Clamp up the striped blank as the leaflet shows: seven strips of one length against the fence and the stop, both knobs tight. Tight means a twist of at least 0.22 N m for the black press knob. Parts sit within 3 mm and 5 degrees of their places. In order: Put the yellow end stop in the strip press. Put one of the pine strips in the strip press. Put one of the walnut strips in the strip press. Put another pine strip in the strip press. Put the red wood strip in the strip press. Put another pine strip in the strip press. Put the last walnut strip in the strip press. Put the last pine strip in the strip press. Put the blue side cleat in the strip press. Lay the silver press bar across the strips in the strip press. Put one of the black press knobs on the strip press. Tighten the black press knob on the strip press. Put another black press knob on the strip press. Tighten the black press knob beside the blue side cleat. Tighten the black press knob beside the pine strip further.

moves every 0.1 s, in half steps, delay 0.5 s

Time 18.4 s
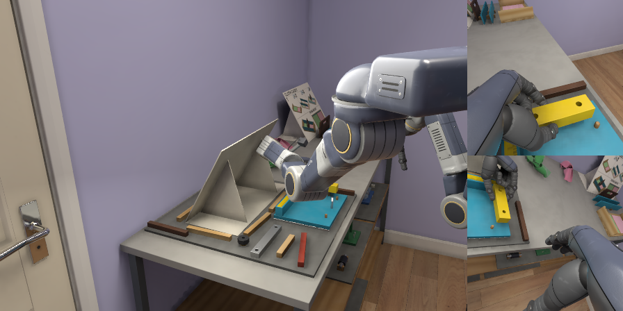C520 R620608524500600500463500593096t515488623i521606624m504606625r487607622l472604602e650623469 L570637553553583481454509412012t515471624i515433625m507455563r490457556l478459551e543599465

hold
Lt506470488
hold
L499498497498496499500t511470488
L495500496496488499500
L492502498492482498500
L491502497491482497500
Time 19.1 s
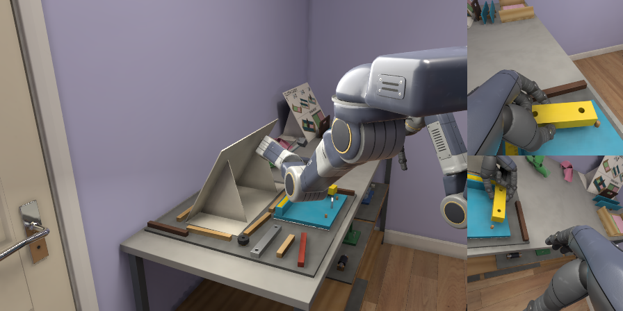C520 R620608524500600500463500593096t515488623i521606624m504606625r487607622l472604602e650623469 L569637553553583481454509412011t510470623i519434625m507455562r490457556l478459551e543599465

L492500498494486498500t509469487
hold
hold
hold
hold
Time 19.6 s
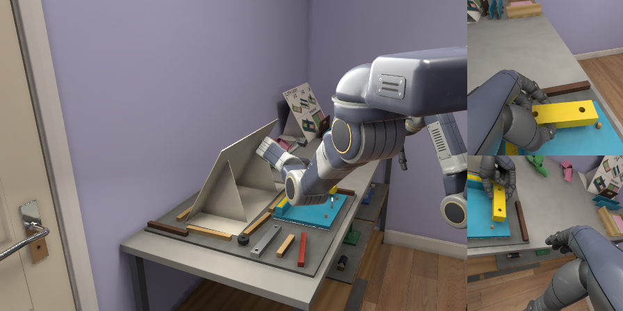C520 R620608524500600500463500593096t515488623i521606624m504606625r487607622l472604602e650623469 L568638553555582483462506408012t513471624i520434625m507455562r490457556l478459551e543601463

Lt508469487
L501498496
hold
hold
hold
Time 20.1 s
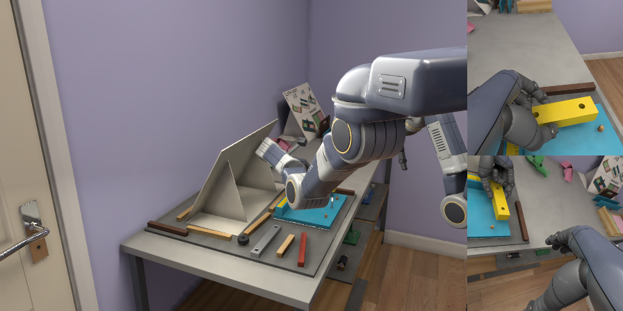C520 R620608525500600500463500593096t515488623i521606624m504606625r487607622l472604602e650623469 L567638553557581484467504406012t515471624i519434625m507455562r490457556l478459551e543603462

L501500498502504501500
L501502498506512502500
L501502498508516502500
L500502500509516503500
L500504500507512504500t502469487
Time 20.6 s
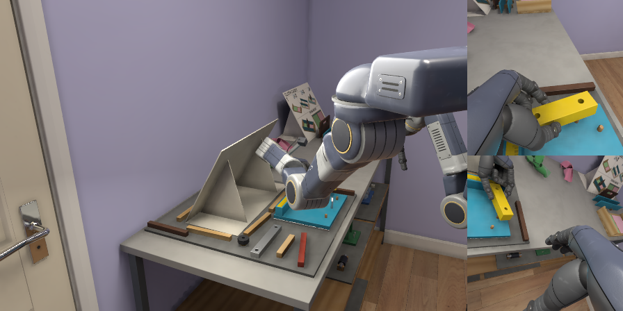C520 R620608524500600500463500593096t515488623i521606624m504606625r487607622l472604602e650623469 L567638553557581484467504406012t520472624i519434625m507455562r490457556l478459551e543603462

L501506498
L501508496502502501500
L499508496
L499512496501500503500
L501514496502498507500
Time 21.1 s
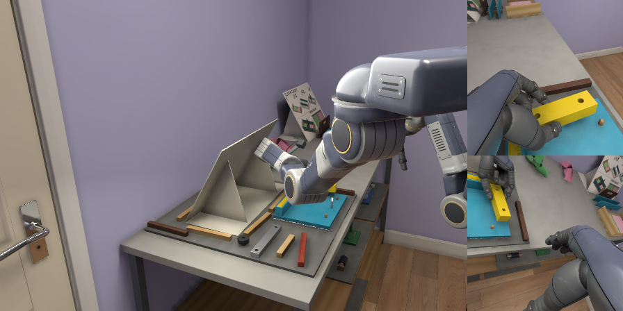C520 R620608525500600500463500593096t515488623i521606624m504606625r487607622l472604602e650623469 L567639553553583482457508410012t520472624i519434625m507455562r490457556l478459551e543600464

L501498498500500500500
hold
L500500500499500497500
hold
hold
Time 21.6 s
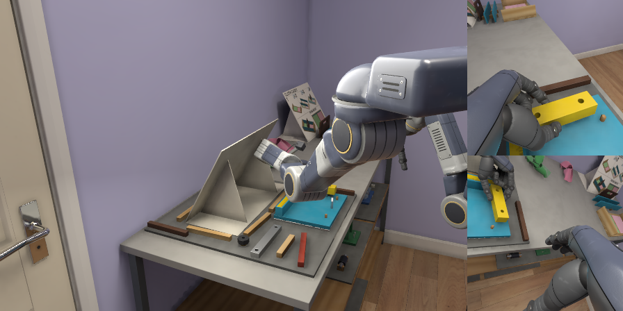C520 R620608524500600500463500593096t515488623i521606624m504606625r487607622l472604602e650623469 L567640553552584483455510411012t521471624i519434625m507455562r490457556l478459551e543599465

hold
L501492496
L501486496t501469487
L499488496
hold
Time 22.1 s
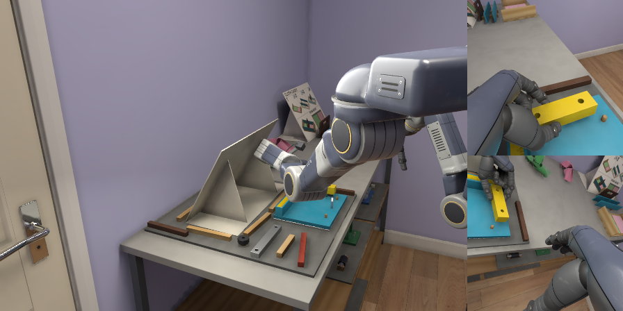C520 R620608525500600500463500593096t515488623i521606624m504606625r487607622l472604602e650623469 L567640553552584483455510411012t520471624i519434625m507455562r490457556l478459551e543599465

hold
L501498498
hold
L500502500499502497500
L500506500497504495500
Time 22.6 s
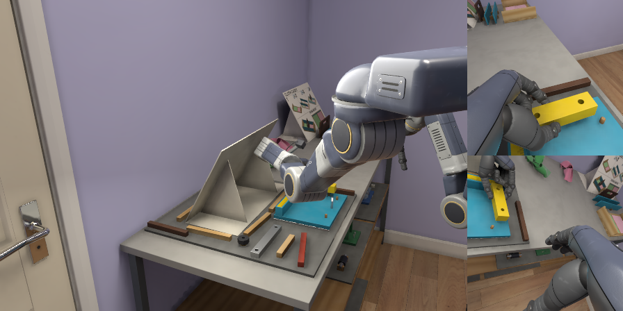C520 R620608524500600500463500593096t515488623i521606624m504606625r487607622l472604602e650623469 L567638553552584483455510411012t519471624i519434625m507455562r490457556l478459551e543599465

L502506501497504497500
L500508500
L501506498
L501508496502500501500
L503512497504500506500
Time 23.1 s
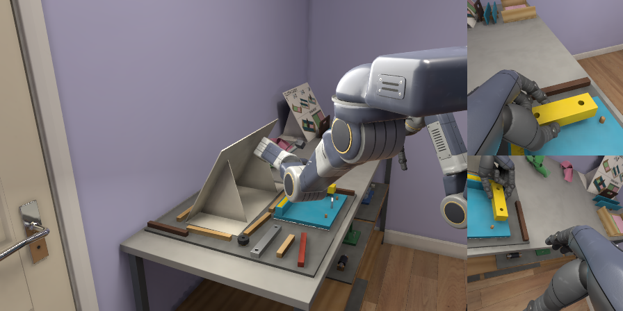C520 R620608524500600500463500593096t515488623i521606624m504606625r487607622l472604602e650623469 L567639553553583482454510412012t518471624i519434625m507455562r490457556l478459551e542599465

L503510499505498510500
L503510499504498512500
L503512497505498510500
hold
L501508496499500502500
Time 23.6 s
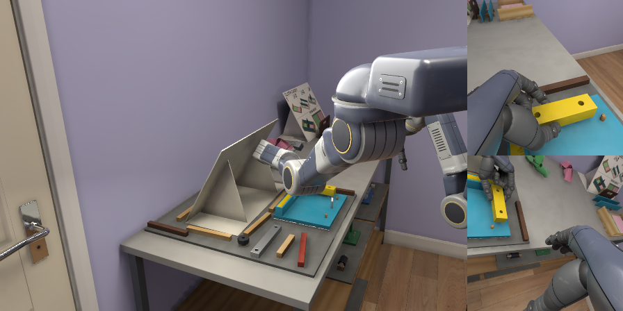C520 R620608524500600500463500593096t515488623i521606624m504606625r487607622l472604602e650623469 L567641553553582480453510412012t519472624i519434625m507455562r490457556l478459551e542596467

hold
hold
L501498498500500500500
hold
hold
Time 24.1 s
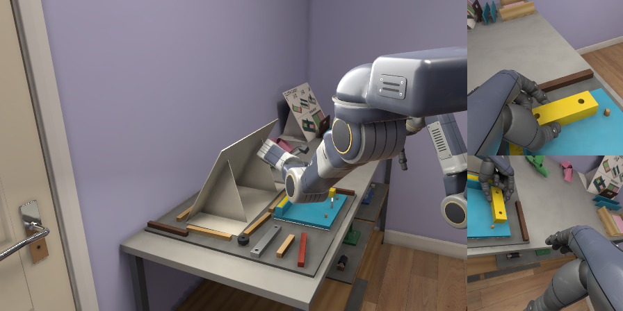C520 R620608524500600500463500593096t515488623i521606624m504606625r487607622l472604602e650623469 L567642554546588486453510412012t519472624i519434625m507455562r490457556l478459551e543600464

hold
L501498498
hold
hold
hold
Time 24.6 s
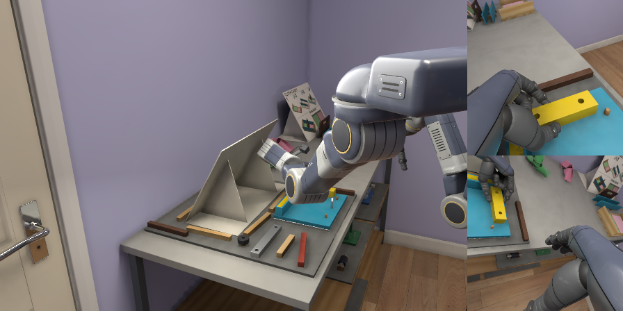C520 R620608525500600500463500593096t515488623i521606624m504606625r487607622l472604602e650623469 L567642554545588485452510413012t519472624i519434625m507455562r490457556l478459551e543600464

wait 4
Lt501474491i500525490
L501502498t500490497i499510497
L501506498t500501500i501499500
L501508498t501502500i503498501
L501506498498500499500t501502500i502497500
Lt500503499i501496500
Lt498508500i499492500m500501505r500501502l501502502
Lt497507500i498494500m500502507r500502508l501502506
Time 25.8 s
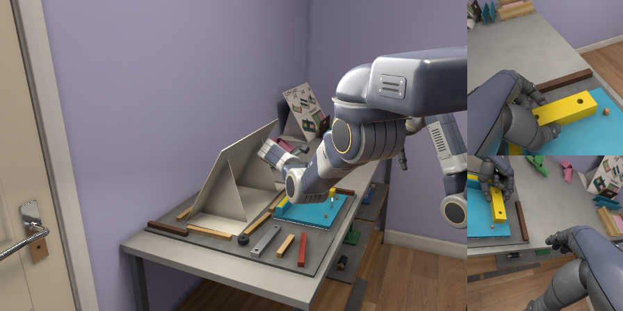C520 R620608524500600500463500593096t515488623i521606624m504606625r487607622l472604602e650623469 L567642553545588486452510413014t518473624i516434625m507455562r490457556l478459551e543600464

Li497497500m500501509
Lt498501500m500500506r501501507l500501503
Li498500500m500499505r500500509l500500502
Lr500499509l500500502
hold
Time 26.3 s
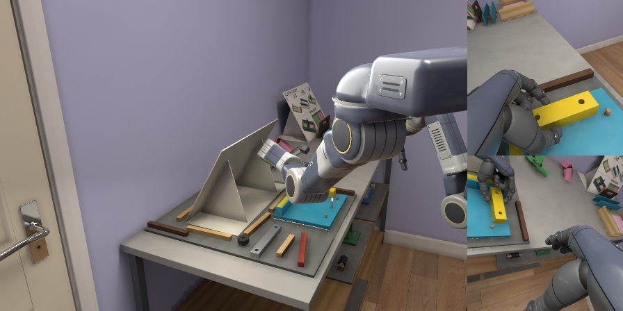C520 R620608524500600500463500593096t515488623i521606624m504606625r487607622l472604602e650623469 L567642554545588486453511413024t518480624i518426625m507456565r490458556l478460552e543600464

Lr500499505l500500502
L502506494
L502488494
L504470495r500498501
L503472497r500499498
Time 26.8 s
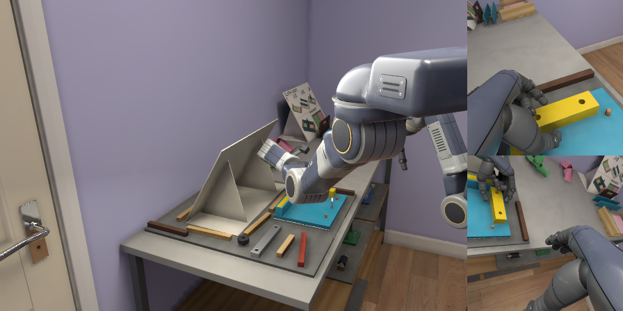C520 R620608524500600500463500593096t515488623i521606624m504606625r487607622l472604602e650623469 L567642554545588486453511413027t516482624i515425625m507456574r490460569l478461558e543600464

Lr500500497
hold
L499498497r500500498
Lr500500498
Lr500500498
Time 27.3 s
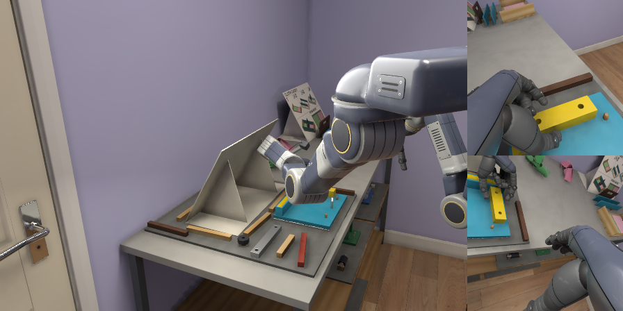C520 R620608525500600500463500593096t515488623i521606624m504606625r487607622l472604602e650623469 L567639554545588485453510413027t516482624i515425625m507456574r490459571l478461560e543600464

hold
Lr500501498
hold
hold
L499484496501488504500t499495500i500504500
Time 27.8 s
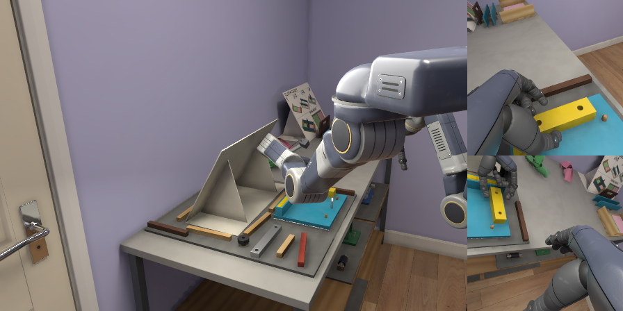C520 R620608525500600500463500593096t515488623i521606624m504606625r487607622l472604602e650623469 L567638554546588485452510413027t516482624i515425625m507456574r490459568l478461560e543600464

L499472489501474509500
L499474479500458513500i500504500
L496484473501446517500t500497500i500504500
L495492471500440519500t500497500i500504500
L492498472499436521500t500497500i500504500
L487502475498434520500t500497500i500503500
L483502475496434520500i500503500
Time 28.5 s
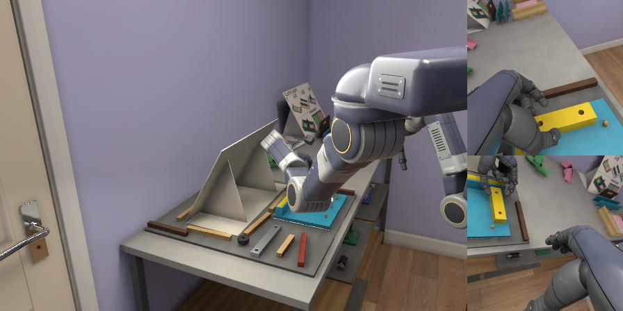C520 R620608525500600500463500593096t515488623i521606624m504606625r487607622l472604602e650623469 L567635553543590492465508407021t515478624i515428625m507456574r490460566l478461560e544605460

L468500481490434518500t501488497i502513497m500500498r500499498l501500498
L449496489483436513500t500498500i500503500m499500500r500499500l501500500
L418490500473446504500t501490498i501510497m500500498r500500499l501500499
L393484511465456493500t500505502i499493502m500500501r500500501l500500501
L401498512467454491500i499494501
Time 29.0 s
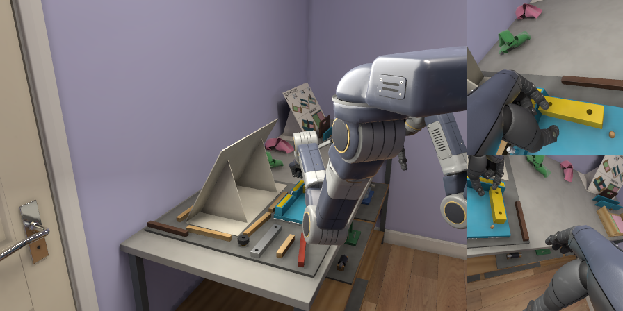C520 R620608524500600500463500593096t515488623i521606624m504606625r487607622l472604602e650623469 L563634546524596511523506403015t515474624i515433625m507456574r490460566l478461560e551618444

L429516506473448498500
L461532498484454505500
L487538496491466510500
L497528495496482507500
hold
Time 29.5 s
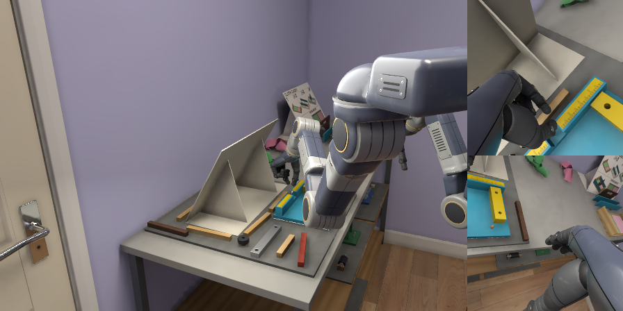C520 R620608525500600500463500593096t515488623i521606624m504606625r487607622l472604602e650623469 L542632546517599499569488428006t516468624i516439625m507456573r490460565l479461559e552612453

hold
hold
L504518495500500500500
L506536494500498500500
L505540497
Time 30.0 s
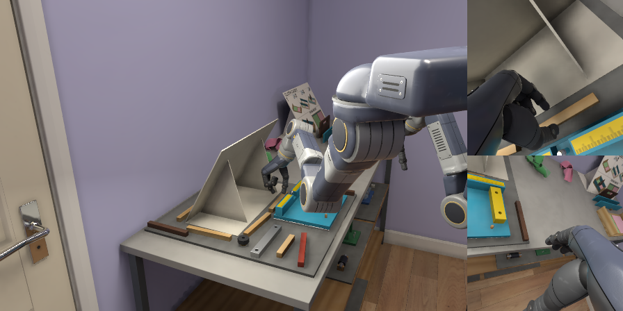C520 R620608524500600500463500593096t515488623i521606624m504606625r487607622l472604602e650623469 L534640546515599493588483455013t515473625i515434625m507456574r490460566l479461559e552605461

L503534499
L501520498
hold
hold
Li500498501
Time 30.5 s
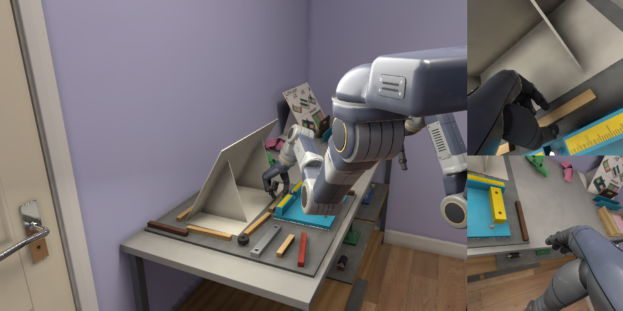C520 R620608524500600500463500593096t515488623i521606624m504606625r487607622l472604602e650623469 L535645545515599492588483456013t515473625i515434625m507456574r490460566l479461559e552607460

hold
hold
Li500497501
hold
Li500496501
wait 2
Lt499494499i500504500
hold
Lt500494500i501505500
